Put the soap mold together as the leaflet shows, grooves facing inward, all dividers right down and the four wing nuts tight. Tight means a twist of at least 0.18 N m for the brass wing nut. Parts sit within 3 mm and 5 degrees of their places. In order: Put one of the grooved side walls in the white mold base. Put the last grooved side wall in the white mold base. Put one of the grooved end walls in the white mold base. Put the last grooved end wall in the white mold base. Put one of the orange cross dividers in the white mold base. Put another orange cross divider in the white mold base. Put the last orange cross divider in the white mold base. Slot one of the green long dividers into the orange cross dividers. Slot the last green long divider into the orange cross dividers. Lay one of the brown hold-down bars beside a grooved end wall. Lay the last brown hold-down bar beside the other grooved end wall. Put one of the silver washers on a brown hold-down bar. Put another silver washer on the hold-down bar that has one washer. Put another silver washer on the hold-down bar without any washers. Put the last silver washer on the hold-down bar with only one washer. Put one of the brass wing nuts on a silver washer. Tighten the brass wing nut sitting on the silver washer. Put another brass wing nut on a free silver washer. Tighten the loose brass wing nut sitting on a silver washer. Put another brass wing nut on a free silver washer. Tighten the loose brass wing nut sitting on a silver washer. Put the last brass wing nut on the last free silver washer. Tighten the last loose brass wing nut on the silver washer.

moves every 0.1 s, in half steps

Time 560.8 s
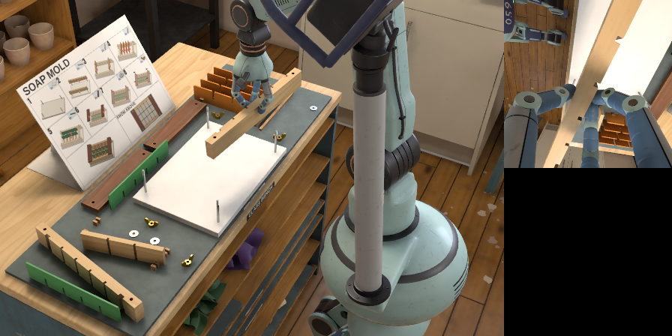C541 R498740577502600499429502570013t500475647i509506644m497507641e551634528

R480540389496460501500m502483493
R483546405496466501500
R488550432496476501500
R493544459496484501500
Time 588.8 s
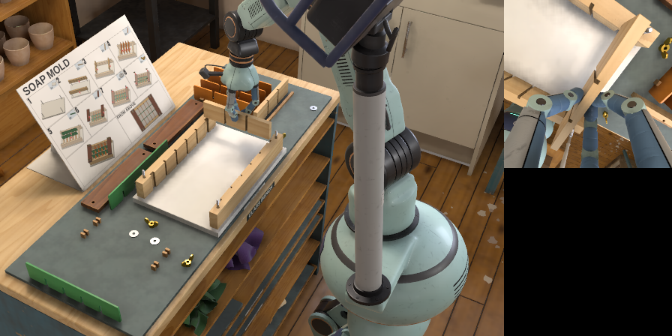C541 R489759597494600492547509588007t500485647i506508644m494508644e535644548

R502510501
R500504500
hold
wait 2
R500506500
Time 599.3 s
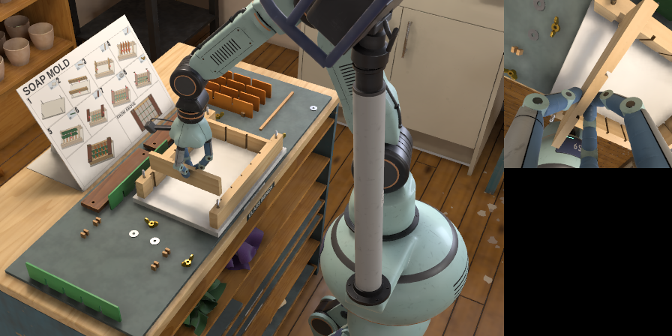C541 R463758540494600496548506587006t500483646i506506644m494506644e531640529

R498516495
R500512500
R500506500
hold
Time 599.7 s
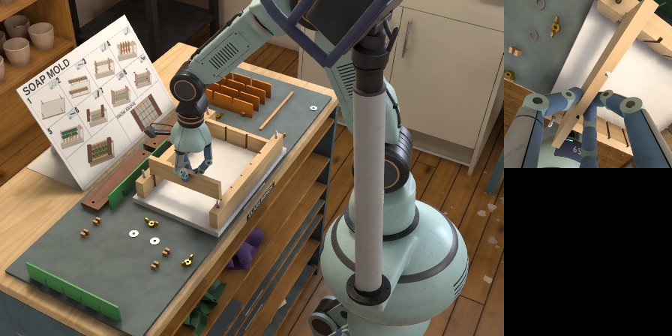C541 R462761540494600496548506588006t500483646i506506644m494506644e529641529

hold
hold
R500502500501500503500
R500506500
R500508500501500503500
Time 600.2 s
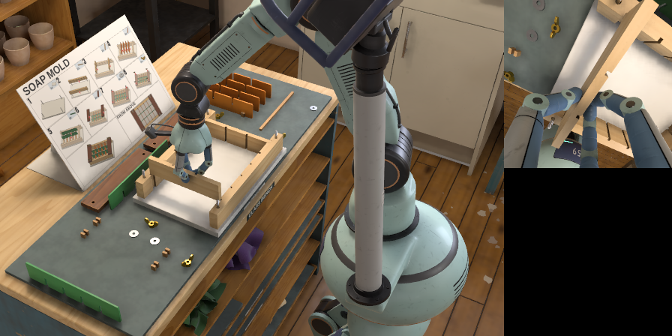C541 R462761540493600496548507588006t500483646i506506644m494506644e529641529

R500510500
R500510500
R500508500
R500504500
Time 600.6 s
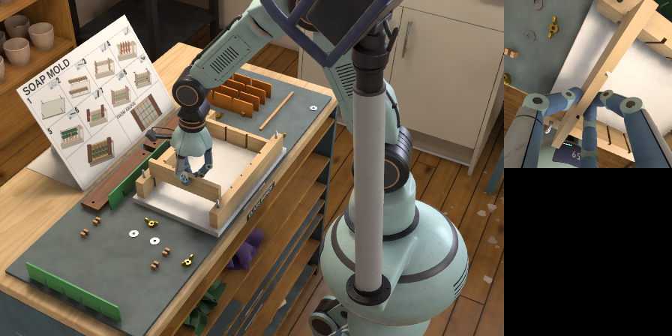C541 R462763540492600497548507588006t500483646i506506644m494506644e528641529

hold
hold
R500510500
R500522500
R500530500
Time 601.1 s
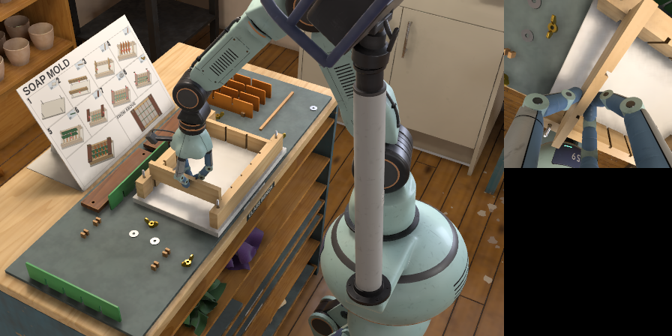C541 R462766540492600497548507588006t500483646i506506644m494506644e527642529

R500534500
R500534500
R500530500
R503520499
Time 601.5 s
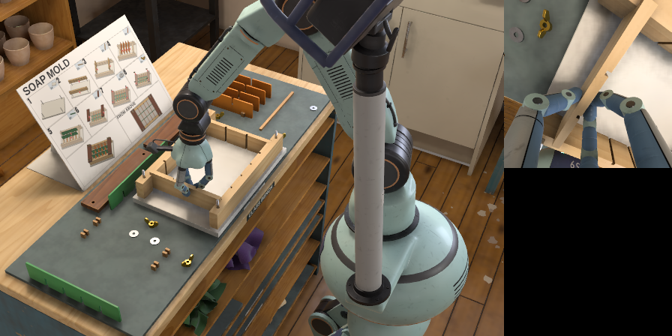C541 R462773540492600497548507588006t500484646i506506644m494506644e522645531

R503512499
R500504500
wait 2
Rt500507497i495496497m505496497
Rt500500501i499500500m501500500
Rt500498500i502501500m498501500
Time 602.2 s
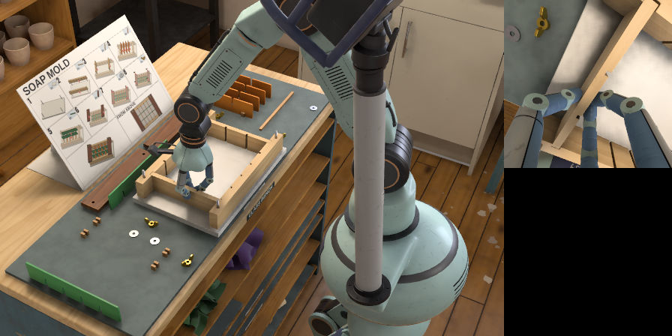C541 R462774540492600497548507588007t500483646i506507644m494507644e521645531

Rt500496500i504502500m496502500
Rt500493499i509504500m491504500
Rt500493500i511504502m489504502
Rt500498500i509503502m491503502
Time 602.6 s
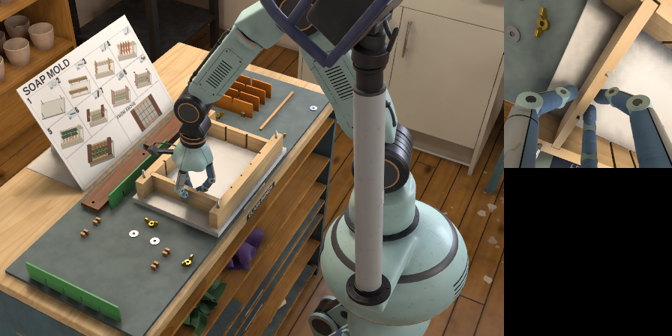C541 R462774540492600497548507588023t500476647i514510645m486510645e521645531

Rm494501502
R500490500i503501501
R500472500
R500460506
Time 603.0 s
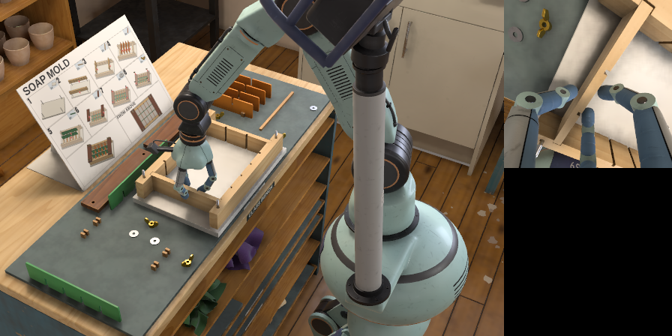C541 R462772540492600497548507588030t500476647i519512647m480511646e523644530

R502456518i501500500
R506458544501500498500
R509464582501500496500
R514472611
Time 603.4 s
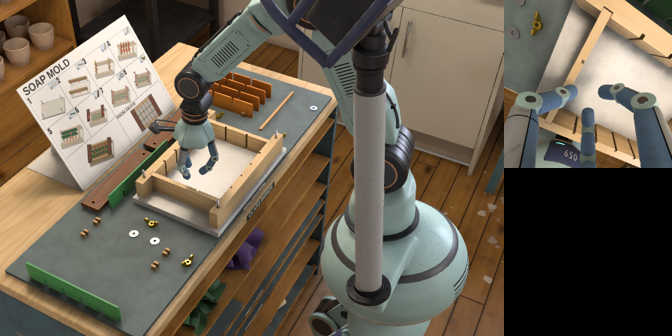C541 R464762550493600497548506588030t500476647i520512647m480511646e529642532

R516478622
R516484624501500496500
R516488624
R515492626503500497500
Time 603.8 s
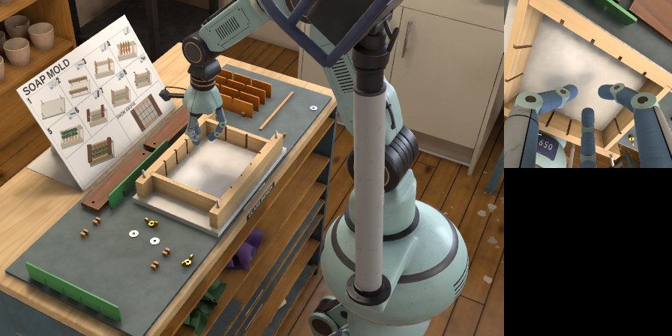C541 R467758577494600497548505588030t500476647i520512647m480511646e528644541

R517494627
R516498624503498497500
R516502624
R515506626503500497500
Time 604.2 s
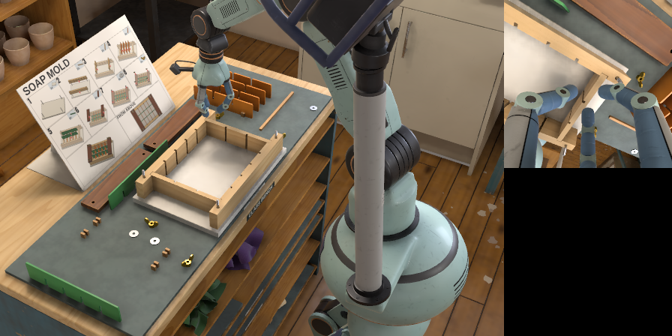C541 R471757604496600498547504588030t500476647i520512647m480511646e526650554

R517508627505500498500
R516514624505500498500
R514524622503500497500
R513532606
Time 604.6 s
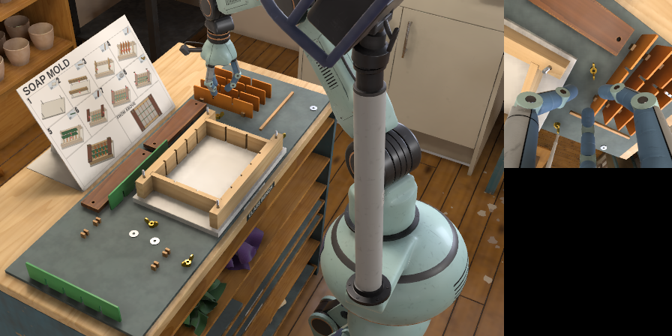C541 R475760632498600499547501588030t500476647i520512647m480511646e523662569

R511540578503500499500
R505536546
R502526520
R499514504
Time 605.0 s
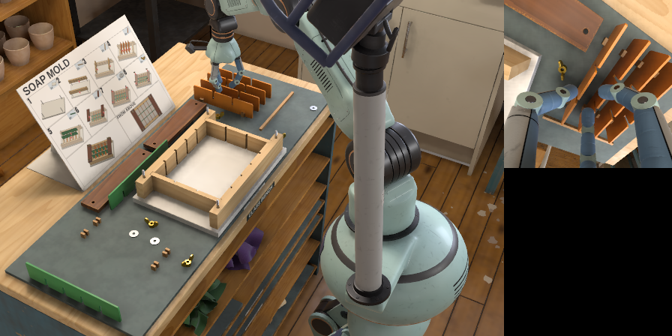C541 R476768644499600500547501588030t500476647i520512647m480511646e521671578

hold
hold
hold
R500512500
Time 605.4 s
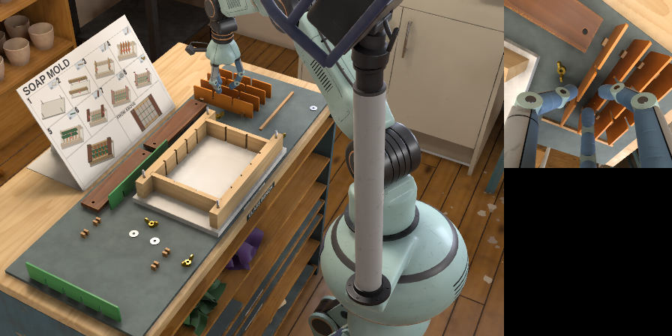C541 R476768644499600501547500588030t500476647i520512647m480511646e521671578

R500526500
R500534500
R500536500
R500530500
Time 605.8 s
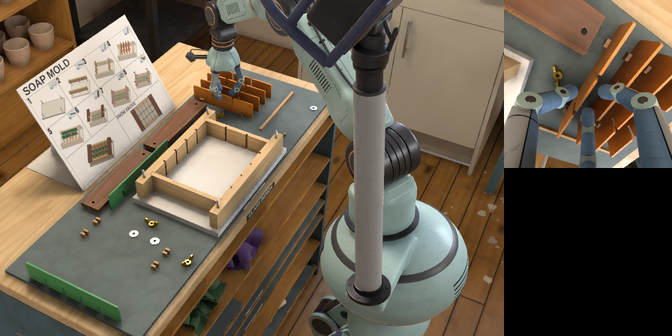C541 R476774644499600501547500588030t500476647i520512647m480511646e520674579

R501522498
hold
R500502500
hold
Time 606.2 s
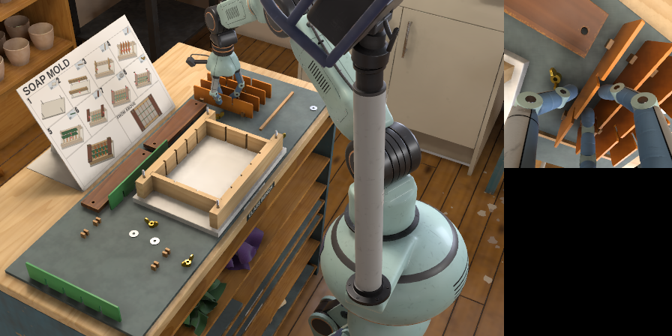C541 R476778644499600501547500588030t500476647i520512647m480511646e520675580

hold
Rt500505500i496497500m504498500
hold
Rt500505500i496497500m504498500
Rt500505500i495497500m504497500
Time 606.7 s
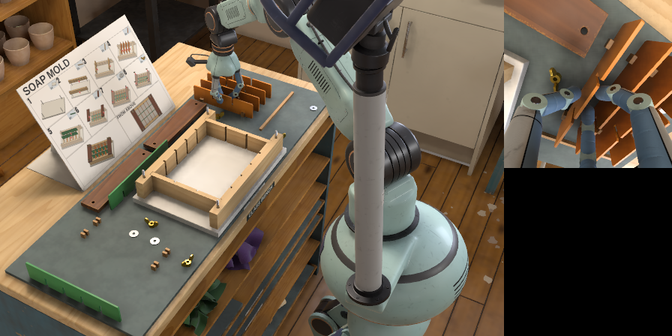C541 R476778644499600501547500588021t500482647i516509647m484509647e520675580

Rt500505500i495498500m504497500
Rt500505500i495497500m504497500
Rt500505500i495497500m505498500
Rt500505500i495497500m505498500
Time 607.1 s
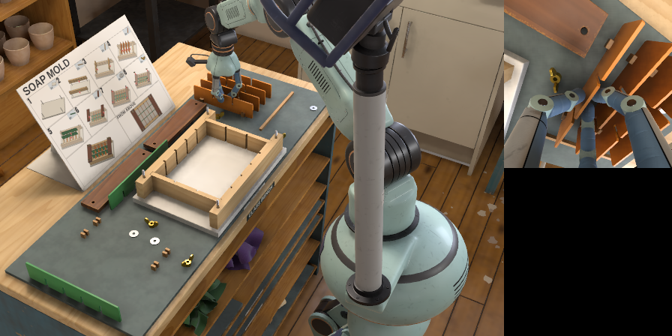C541 R476778644499600501547500588009t500488647i511506647m489506647e520675580

Rt500505500i495497500m505497500
Rt500500499i494497499m501499499
R500500500t500502499i497498499m502498499
R500494500t500512494i488492492m513492492
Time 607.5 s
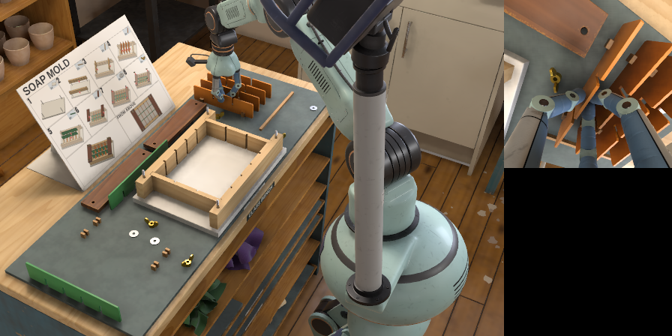C541 R476778644499600501547500588004t500488647i507505647m491506647e520675580

R500484500t500522488i479486483m523486483
R500472500t500527482i472482474m528482475
R500468500t500526483i473482475m526482477
R500478500i472482475m527483476
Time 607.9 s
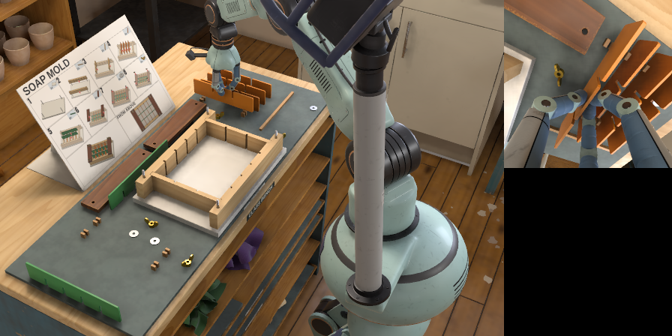C541 R476772644499600501547500588000t500491646i505505646m495505645e520673578

Rt500525484i473482475
hold
R500500500
R500496500
R500484494
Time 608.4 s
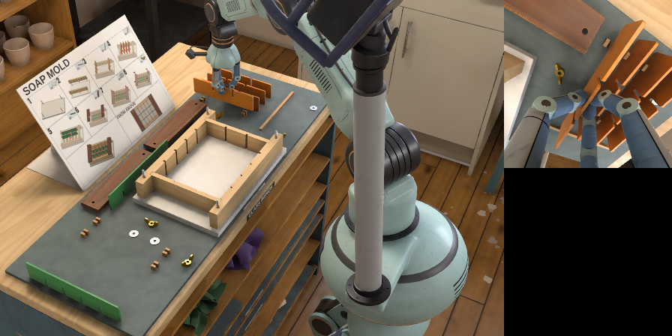C541 R476771644499600501547500588000t500491646i505505646m495505645e521672578

R499468485
R496448456
R496434427
R495438405
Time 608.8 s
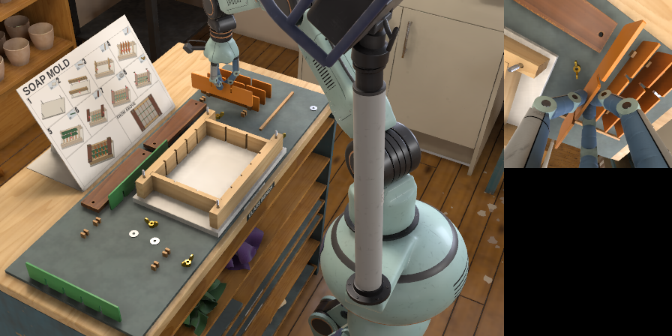C541 R476763637499600501547500588000t500491646i505505646m495505645e523663570

R493446394
R493456387497500501500
R494464385
R493470381
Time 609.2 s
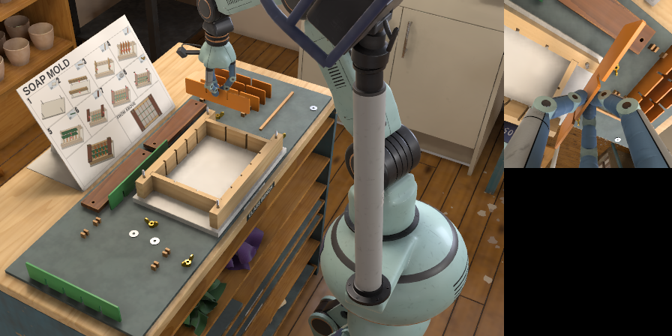C541 R474752614498600501547500588000t500491646i505505646m495505645e528649554

R491476380
R491484380
R492494378496502499500
R494508379
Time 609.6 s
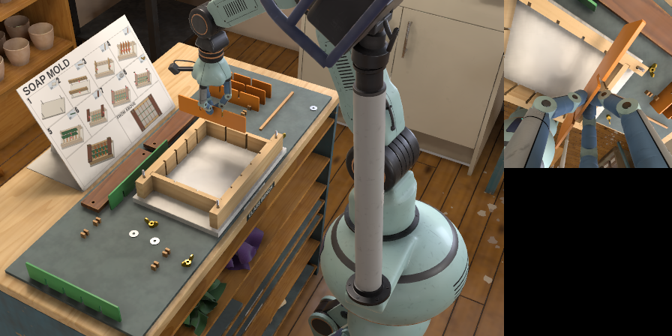C541 R472748584498600501547500588000t500491646i505505646m495505645e533641540

R494522385
R493538411497500501500
R495546443
R498542470
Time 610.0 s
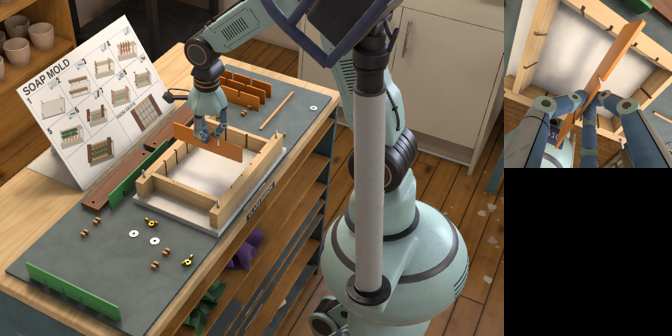C541 R471755565498600500548501588000t500491646i505505646m495505645e534640534

R500530489
R501518496
R500510500
R500506500
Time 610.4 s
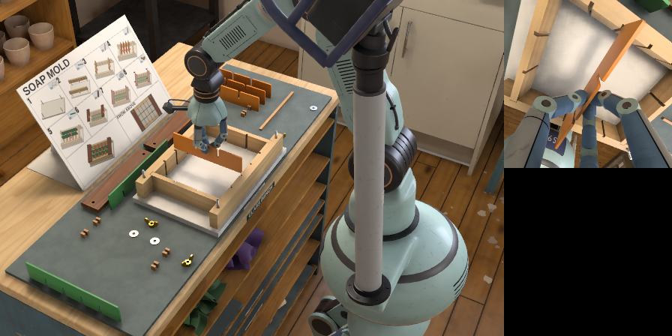C541 R471760563498600499548502588000t500491646i505505646m495505645e531641535

hold
hold
hold
R500504500
R500510500
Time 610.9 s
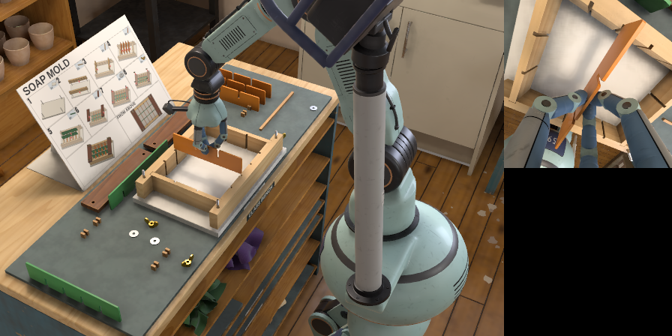C541 R471760563498600499548502588000t500491646i505505646m495505645e531641535

R500514500
R500514500
hold
hold
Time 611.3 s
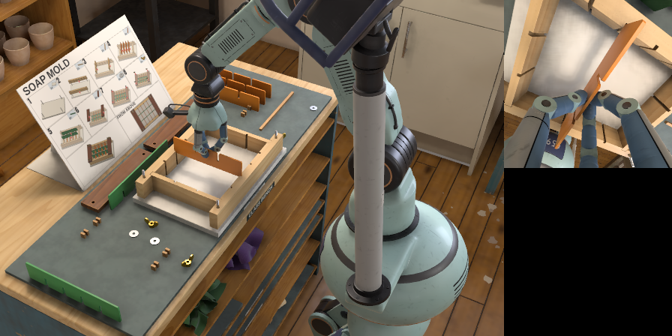C541 R471763563498600499548502588000t500491646i505505646m495505645e530642536

hold
R500510500
R500522500
R500530500
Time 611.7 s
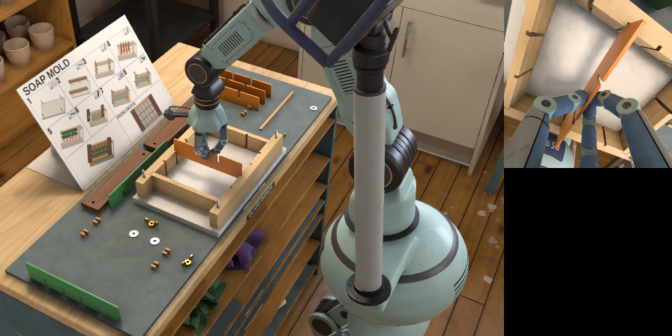C541 R471765563498600499548502588000t500491646i505505646m495505645e528643537

R500534500
R500534500
R500530500
R500520500
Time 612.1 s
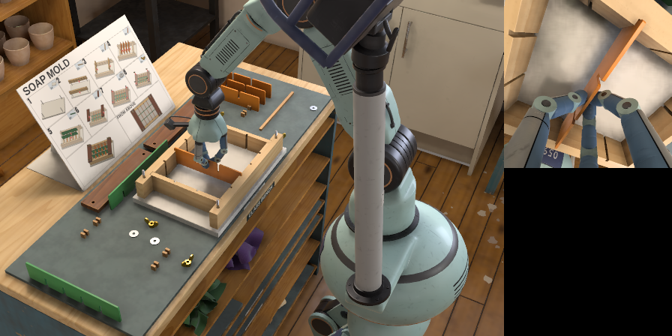C541 R471772563498600499548502588000t500491646i505505646m495505645e524645539

R500512500
hold
hold
Rt500519488i478486482m521486483
Rt500507496i492495495m508495495
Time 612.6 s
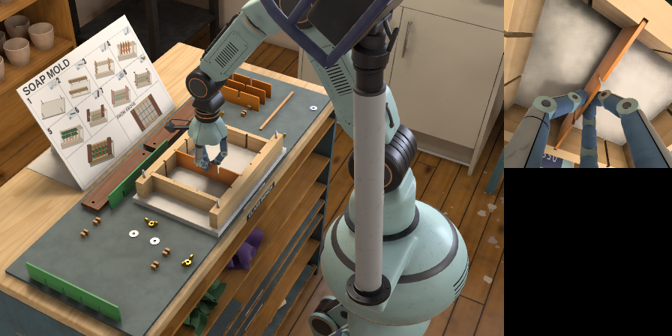C541 R471774563498600499548502588000t500491646i505505646m495505645e523646539

Rt500499500i501500500m499500500
Rt500497500i503501500m497502500
Rt500496500i504502500m496502500
Rt500492499i508503500m493503500
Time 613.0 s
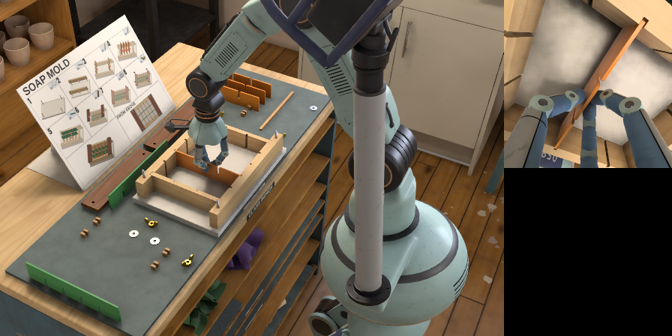C541 R471774563498600499548502588006t500487647i508507646m492507645e523646539

Rt500493500i508503500m493502501
Rt500496500m494502501
R500498500
R500482500t500501500
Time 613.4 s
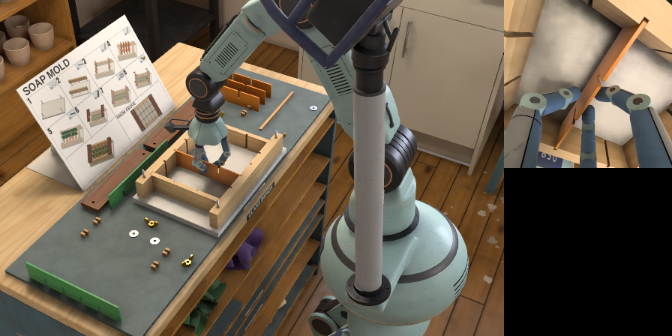C541 R471774563498600499548502588020t500481646i515509646m485509646e523646539

R499464502
R500456511
R502458524
R504464561
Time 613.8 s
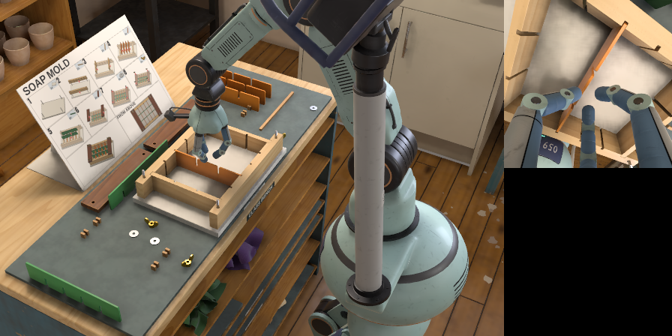C541 R471765566497600499548502588020t500482646i516510646m484510646e528643537

R509474594
R512482617
R513488621
R512494623503500499500
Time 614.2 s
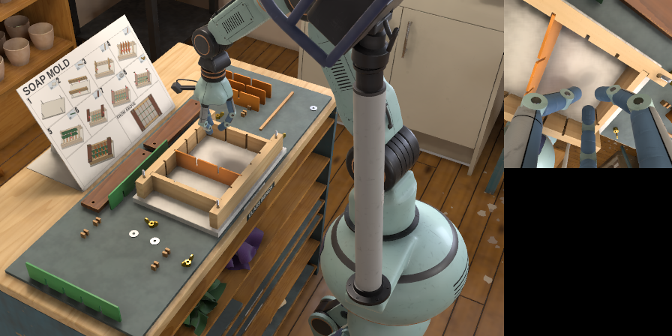C541 R474761589497600498548503588020t500482646i516510646m484510646e528646546

R512498623
R514500624
R513504625
R512508623503498499500
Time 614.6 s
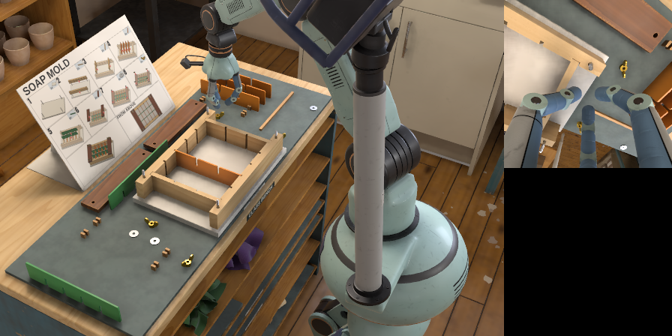C541 R477760616498600499548502588020t500482646i516510646m484510646e525654560

R512510623
R512516623
R512522617
R510526593
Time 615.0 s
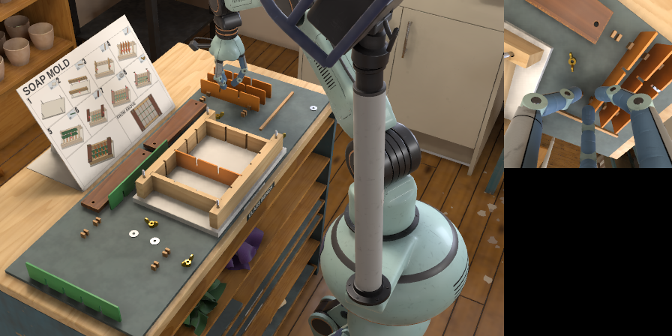C541 R479763640499600499547501588020t500482646i516510646m484510646e523668576

R507526566504500499500
R503520535
R502514513502500501500
hold
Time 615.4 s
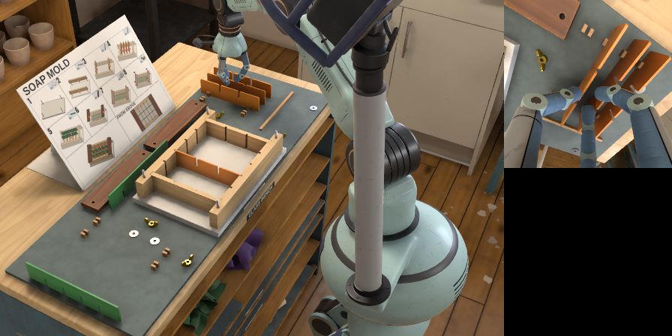C541 R481768652499600500547500588020t500482646i516510646m484510646e523675582

hold
hold
R498514499
R498526499
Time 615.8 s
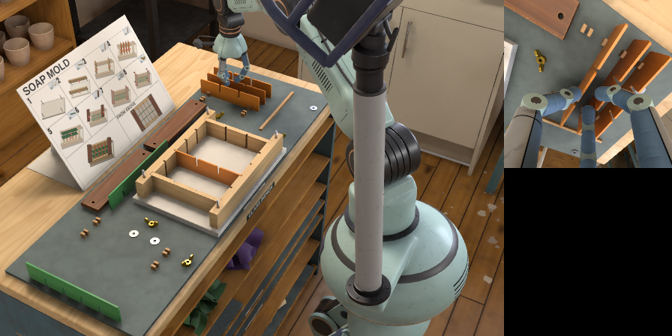C541 R481768652499600501547500588020t500482646i516510646m484510646e523676582

R500534500
R500536500
R500530500
R500520500
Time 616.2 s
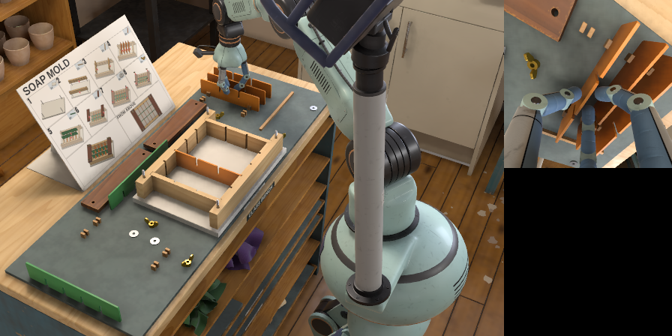C541 R481776652499600501547500588020t500482646i516510646m484510646e522679584

R501512498
hold
R500500500
hold
Rt500505500i497498500m504497500
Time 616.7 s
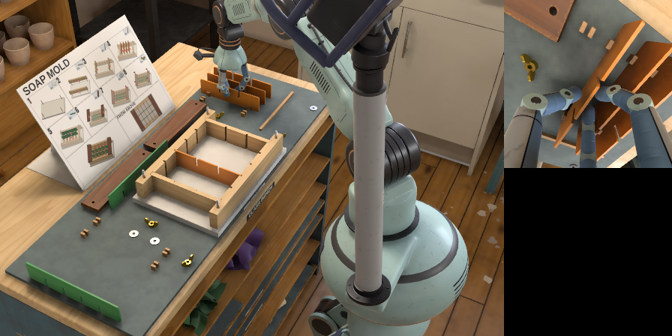C541 R481778652499600501547500588020t500482646i516510646m485509646e522679584

hold
Rt500505500i497498500m504497500
Rt500505500i497498500m504497500
Rt500505500i497498500m504498500
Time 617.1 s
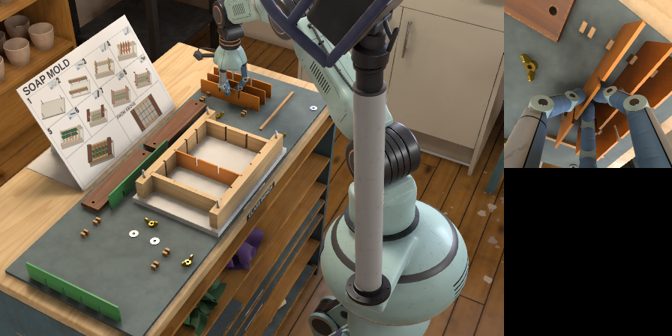C541 R481778652499600501547500588009t500489647i512507646m489506647e522679584

Rt500501500i497498500m501500500
R500498500t500499499i496497500
R500492500i496497500m499500499
R500484500t500501500i500499500m501499500
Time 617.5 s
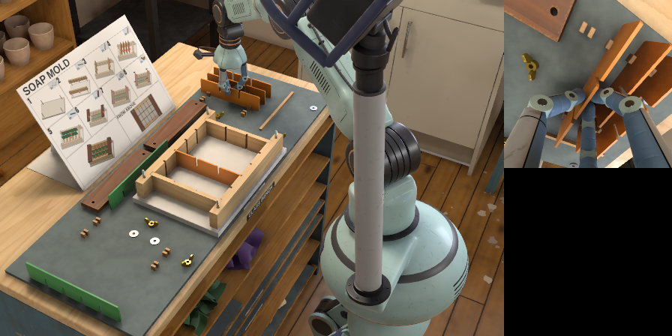C541 R481776652499600501547500588008t500487646i509506647m490507647e522679584

R500474500t500511495i490494493m512492493
R500468500t500520489i479487484m523486484
R500476500t500525483i473483476m528483476
Rt500524484i476484479m524484479
